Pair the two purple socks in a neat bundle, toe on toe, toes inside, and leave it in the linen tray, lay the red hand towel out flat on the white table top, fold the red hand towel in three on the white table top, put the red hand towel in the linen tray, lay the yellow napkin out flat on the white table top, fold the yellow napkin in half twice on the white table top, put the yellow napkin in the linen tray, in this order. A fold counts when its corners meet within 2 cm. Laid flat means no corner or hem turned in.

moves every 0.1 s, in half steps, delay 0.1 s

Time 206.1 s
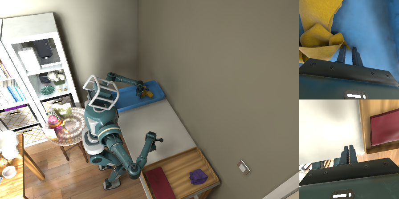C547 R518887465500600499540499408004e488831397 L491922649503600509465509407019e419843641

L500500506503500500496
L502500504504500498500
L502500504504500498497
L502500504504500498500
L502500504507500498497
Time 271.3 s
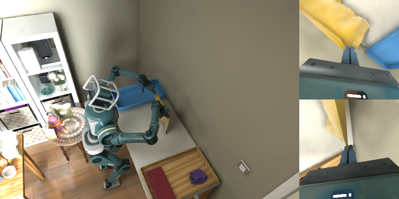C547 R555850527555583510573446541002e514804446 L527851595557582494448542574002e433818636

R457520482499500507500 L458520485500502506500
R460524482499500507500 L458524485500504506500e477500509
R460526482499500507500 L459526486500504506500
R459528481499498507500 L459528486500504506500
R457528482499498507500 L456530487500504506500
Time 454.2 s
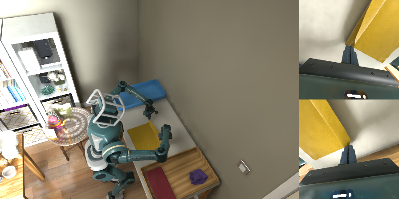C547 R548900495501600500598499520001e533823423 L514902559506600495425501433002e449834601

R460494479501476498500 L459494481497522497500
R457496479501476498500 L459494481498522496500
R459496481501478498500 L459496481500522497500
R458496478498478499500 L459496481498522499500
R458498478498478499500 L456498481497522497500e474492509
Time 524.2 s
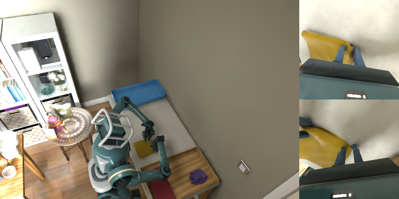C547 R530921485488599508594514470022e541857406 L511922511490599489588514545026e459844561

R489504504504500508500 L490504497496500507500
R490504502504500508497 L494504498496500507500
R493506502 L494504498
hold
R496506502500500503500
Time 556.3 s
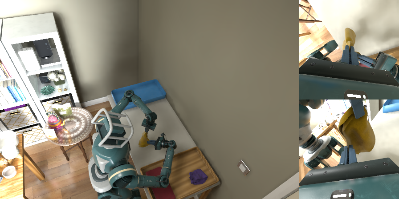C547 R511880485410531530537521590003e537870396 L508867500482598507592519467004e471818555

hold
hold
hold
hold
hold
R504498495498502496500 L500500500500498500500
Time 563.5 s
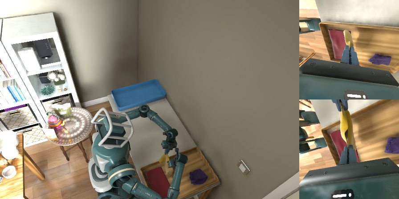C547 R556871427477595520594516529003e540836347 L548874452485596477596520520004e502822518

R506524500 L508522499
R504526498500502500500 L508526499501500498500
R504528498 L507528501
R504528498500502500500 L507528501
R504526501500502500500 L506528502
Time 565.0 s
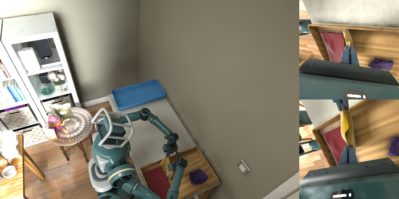C547 R558885427478595521595516527003e539841346 L552888452486597478596518519004e504829516

L500500500
hold
R503502500 L503502500
R506504502 L506506502500498500500
R510508503499498502500 L510510503
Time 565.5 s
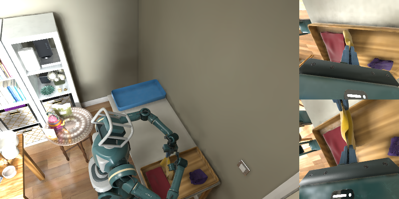C547 R558885427478595521595516527003e539841346 L552888452486597478596518519004e504829516

R513510506497496503500 L513514506500498500500
R518512507499496504500 L515516507500496500500
R519512508500496503500 L518514507
R522512508500494503500 L519514508500496500500
R525512508497494503500 L520516507500494500500
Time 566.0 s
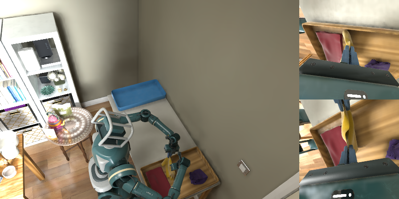C547 R562888429474595519593519530003e540842350 L556891454486596477596519521004e504831514

R523512509499496504500 L522516508501494498500
R525514511499496504500 L523516509501496498500
R528518510499496504500 L525516511500496497500
R531520510499496502500 L525518511501496496500
R529522509499496502500 L525520511501496496500
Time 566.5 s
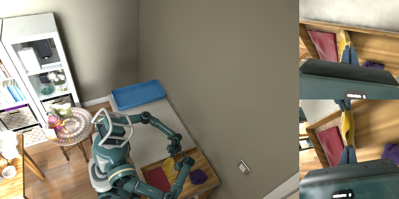C547 R569892431469594517591524534003e543844358 L562896456488597477595517526004e505833510

R529524509499496502500 L525520511501496496500
R529526509 L523522509501496496500
R528528508500498500500 L523524509502496494500
R526530509500496500500 L521526510502496494500
R526532509 L521528510502498494500
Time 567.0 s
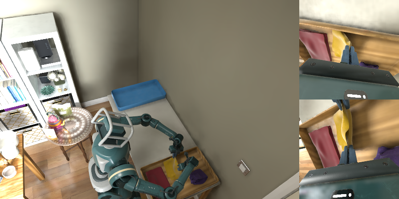C547 R577899434468593516589525537003e545846366 L569902459493597478595513529004e506836507

R525532508500498497500 L519528508502498494500
R523532507500498497500 L519528506504496493500
R520532507 L516528506504496493500
R519532508501498498500 L513528506504498493500
R518532507 L513528506502498491500
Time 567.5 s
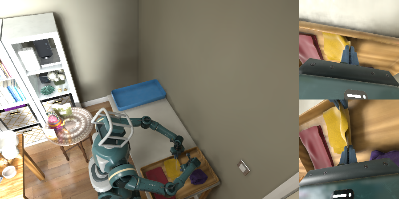C547 R583908436468594515589524539003e546848374 L573909461499598480595507532003e506840504

R516532506501498496500 L512528505501496493500
R513526506 L509524505502496494500
R507518504501500496500 L506516502
R504510501 L503510500
L503504500501498498500
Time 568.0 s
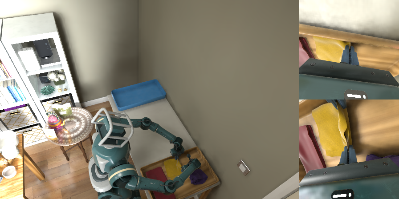C547 R586914437471594516589521540003e546851379 L576915462505598482594502534003e506843503

hold
hold
R503502503 L502502501
R507504504 L503504503498500499500
R512506505 L504506501500500497500
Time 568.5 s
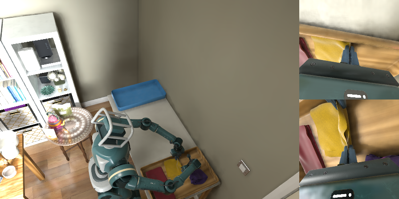C547 R587915438471594516589521540003e546851379 L576916462505598482594501534003e506843502

R512508505500500497500 L506508502
R513510506 L506508502503500497500
R515510504 L506508502
R513512503 L506506502
R512514502 L506506502500500497500
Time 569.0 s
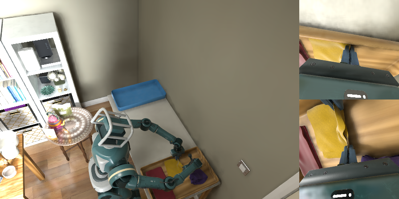C547 R590916439471594516589521540003e546851384 L577917462508598483594499534003e506844501

hold
hold
L502506501
hold
R506510500500500497515 L502504501502498501514
R507508501501500498507 L504502501502498501507
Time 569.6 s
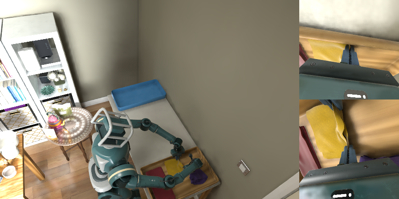C547 R591916439471594516589521540003e546851387 L578918462509598483594497534004e505844501

R507500504501500498506 L506498502500500500505
R509492505501502496500 L506494502
R509496505 L506496502501500498508
R512502505501502493500 L507500501503500497500
R515502507502502491504 L507502504504500495506
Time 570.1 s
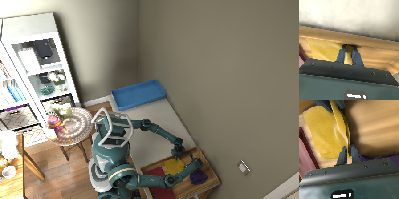C547 R593917440473595516590519540014e546851388 L579917463509598483594497535023e506844500

R515500507502502488500 L507500504504498495500
R514500509502502488500 L507500504504498495505
R510502506502504488500 L509500502504498495500
R510502506502504488504 L506500502505500494503
R507502504502502488500 L506500502505500494500
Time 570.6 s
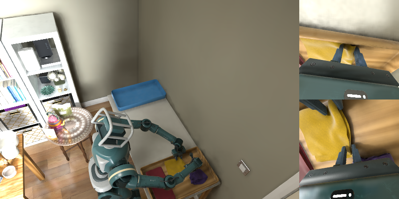C547 R596917442483597518592509538018e546851386 L581917464513598487593492536034e506844499

R506498502502502491504 L506502502
R501492498504502493500 L504502501501498496500
R498480496502502494504
R496466492502502494500 L500500503501500498500
R495454490504500495503 L500500500500500500504
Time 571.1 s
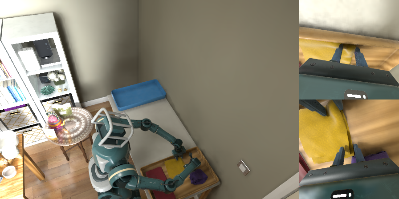C547 R597915442491597520593501536030e546850380 L583918464517598489592488536037e506843501

R495450488504500495500
R493452489503502497500 L500500500500500500497
R495462493501502498500
R497474495501500498500
hold
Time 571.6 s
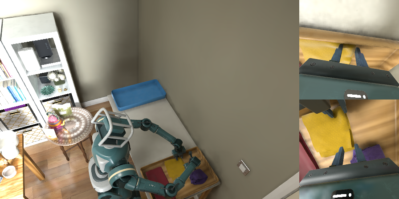C547 R596903439495597523594496535033e546846371 L583918464517598490592487536038e506843500

R500496500502500501504
hold
R500500500500500500500
R500500500500500500497
hold
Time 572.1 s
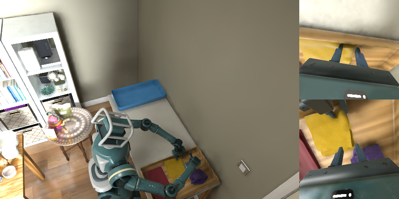C547 R596901439495597524594496535037e546845370 L583918464517598490592487536038e506843500

R500500500
hold
hold
R498500499500502500500 L498494499
R497498497500506500500 L498486499500500500505
R494498495500508500500 L500474500499500502500
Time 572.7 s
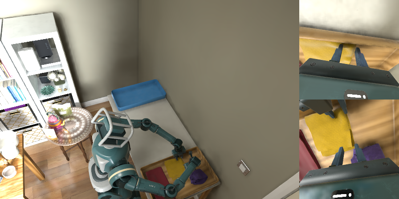C547 R595901439495597524594496534034e546845370 L582917464517598490592487536038e506843501

R492498494500512500500 L498466499497500500504
R491500492498514499500 L498460499497500500500
R488502492498518499500 L497458500497500500500
R484504491497520500500 L497460500497502500500
R479504490497524500500 L496464499496502502504
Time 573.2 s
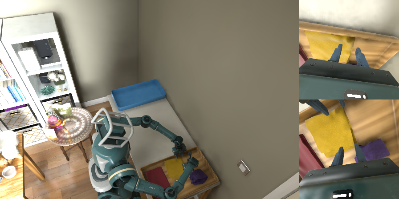C547 R593901437499597523598496521034e545845366 L582907464517598488593488536042e506838504

R477506491494528500500 L490470502496500502500
R475508487494532500503 L484476507494500500500
R472508487493534502500 L474478512494502500500
R469508487493536502495 L466476518493504502504
R468508489490536502500 L457478526493504502500
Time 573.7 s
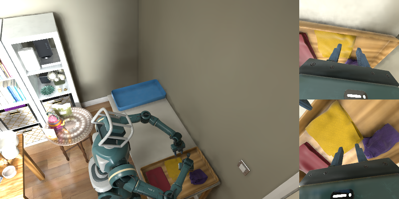C547 R587903434504598518600497494036e544846360 L578900466516597483593491535050e505834512

R469510487490538502500 L450480531490504502503
R468510486492538504500 L445478534490506502500
R468512486493538505500 L442478538492506504500
R469510487493538505500 L438480539492506504500
R469510487492538506500 L437482541490506505504
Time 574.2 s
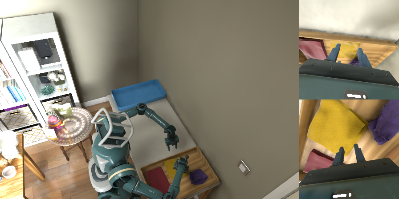C547 R578906430506599509592498460031e542846357 L563894475514596475595495532053e496830531

R471508488492534506503 L437484541492508504500
R471508488493532505497 L440486541492508504500
R475508489495530503500 L445486537492506504500
R478508489495526506500 L448488534492504504503
R482506493496522505500 L454490529495504503500
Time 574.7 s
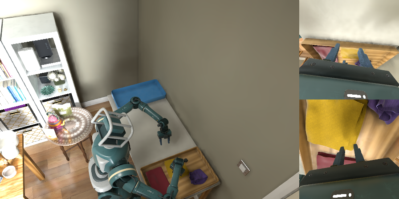C547 R571908426503600501576498435028e541848355 L548890485510594467596499526060e483830547

R485504496497518503500 L462494523496504502500
R490504497497512503500 L474494515496504502500
R494504498500508503500 L484498510
R497502500 L493500505
R498500499500500500500
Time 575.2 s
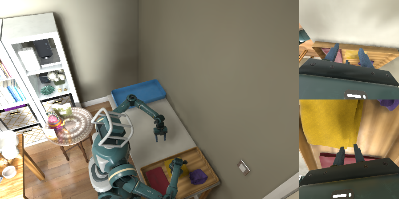C547 R568909425500600500567500426028e541849355 L540888490508593464597501524060e474830554

L500500500
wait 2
R500504500500502500500
R500508500502506501503
R497516500502510501500
R497520497502512501495
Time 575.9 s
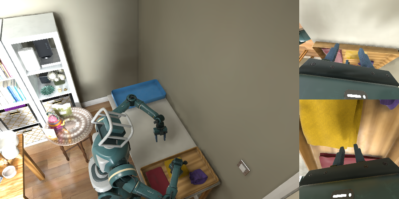C547 R568910425500600500566500425031e541849355 L540888490508593464597501524060e474830554

R497522497502512501500
R500522497502512501500
R498522499502510501500e498502499
R498520499502506501500
R500514500
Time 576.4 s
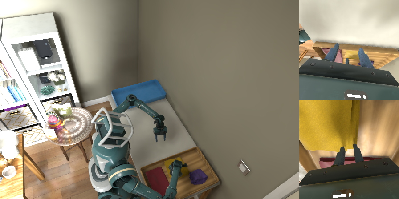C547 R567916424499600501557502418026e540851354 L540888490508593464597501524060e474830554

R500512500500502500500
R500510500
R500512500
R500510500
R500508500
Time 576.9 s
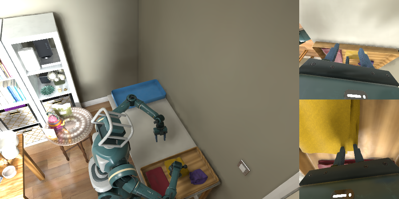C547 R567919424499600501556502417026e540852354 L540888490508593464597501524060e474830554

R500506500
R498506499
L500500500
hold
hold
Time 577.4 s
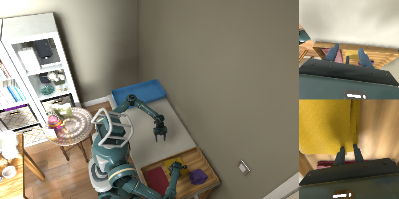C547 R567920424499600502556502417026e539852354 L540888490508593464597501524060e474830554

R500504500500500500497
R500504497502500501494
R501504496
R501504496500500503496
R502504494
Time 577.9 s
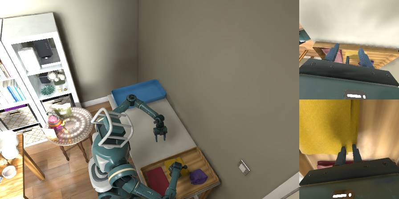C547 R567920424499600502556503417017e539852354 L540888490508593464597501524060e474830554

hold
R501504496500500500500
hold
hold
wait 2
R501504496500500500497
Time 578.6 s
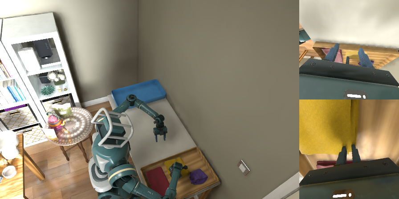C547 R567920423498600503556503417016e539852354 L540888490508593464597501524060e474830554

R502504494500500500494
R501504496502500501500
R503504497
R503500497
R500496497
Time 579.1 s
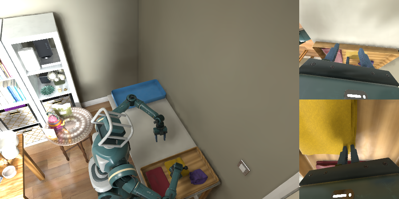C547 R568920423498600504556504417010e539852353 L540888490508593464597501524060e474830554

R500492497
R500490500500500500505
R500490500
R501490498500500500505
hold
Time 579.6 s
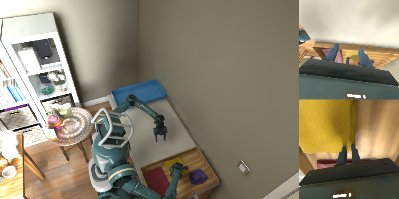C547 R568918422498600503556504417018e539851352 L540888490508593464597501524060e474830554

R501496498
hold
R500498500
hold
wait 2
R501504498500504500500
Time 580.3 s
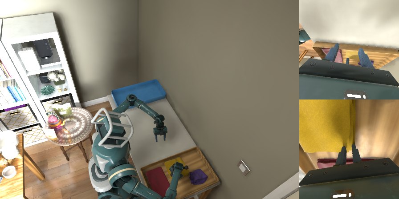C547 R568917422498600503556504417018e539851352 L540888490508593464597501524060e474830554

R501508498500506500500
R501510498499508502500
R501512498499506502500
R500510500500504500500
R500510500
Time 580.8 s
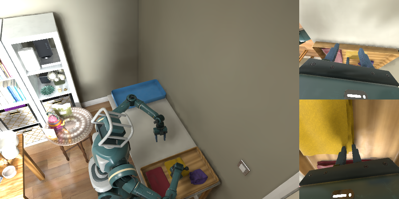C547 R569919421497600503552504415018e539852352 L540888490508593464597501524060e474830554

R500506500
R500506500500500500497
hold
R500504497502500501496
R501504496
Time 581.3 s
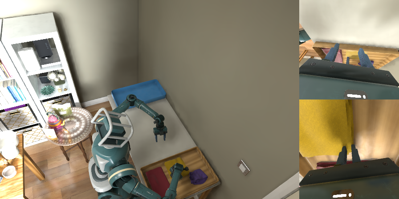C547 R569920421498600503551504414011e539852352 L540888490508593464597501524060e474830554

R502504494502500501497
R502504494502500501500
R502504494
hold
hold
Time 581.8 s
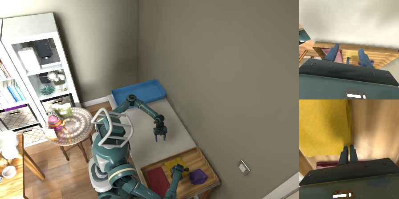C547 R569920421497600505552506415007e538852351 L540888490508593464597501524060e474830554

hold
R500500497
R500494497500500500505
R501488498
R500482500500500500508
R500480500
R502478501500500500509
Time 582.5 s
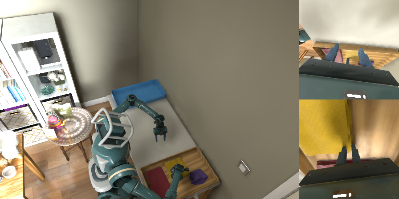C547 R569918420497600505551506414018e538851351 L540888490508593464597501524060e474830554

R503476500
R504476501499498502514
R508474499497494500500
R511474499497492497519
R513474498495492496500
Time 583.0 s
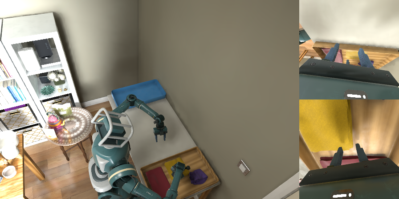C547 R570912420497600504553505415041e539849351 L540888490508593464597501524060e474830554

R513474498495492496516
R513476500497492497500
R511478499496494499506
R508484499496496499500
R506490500498496499500
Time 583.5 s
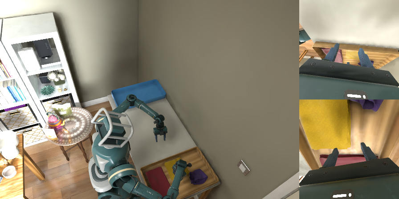C547 R573905420499600500559501419070e540846352 L540888490508593464597501524060e474830554

hold
R503498500
hold
hold
R497504500500498500495
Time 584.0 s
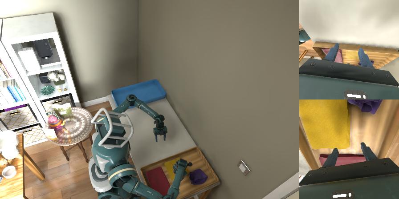C547 R574903420500600500560500420070e541845353 L540888490508593464597501524060e474830554

R494510500500496500483
R490520499502492501500
R487526500502490501481
R484532500502488501500
R484534500503486503483
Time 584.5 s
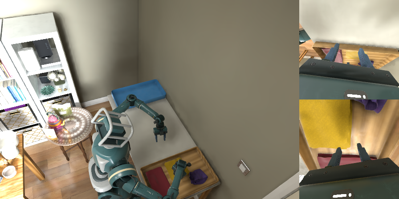C547 R572907420499600500564501423044e540847352 L540888490508593464597501524060e474830554

R487534500503486503500
R487534500502488501491
R492530501502492501500
R493524502502494501500
R497518500
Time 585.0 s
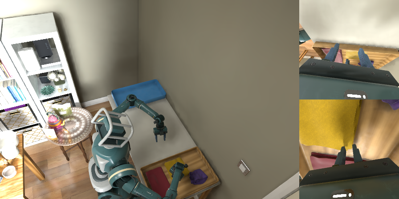C547 R569916420497600502572503431021e539850351 L540888490508593464597501524060e474830554

R497514500
R500512500
R500512500
R500508500
R500506500
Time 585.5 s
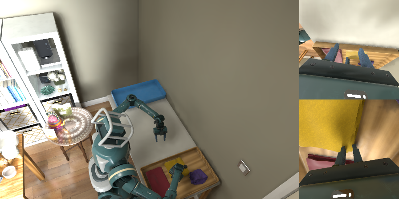C547 R569920420497600502573504432021e539852352 L540888490508593464597501524060e474830554

hold
hold
R500504500500500500497
R501504498502500501494
R503504497
R503504497502500501497
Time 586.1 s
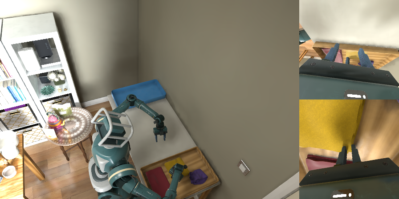C547 R569920421497600503573504432016e538852352 L540888490508593464597501524060e474830554

R504504495
R504504495500500503497
R503504497500500503494
hold
R498504499500500500508
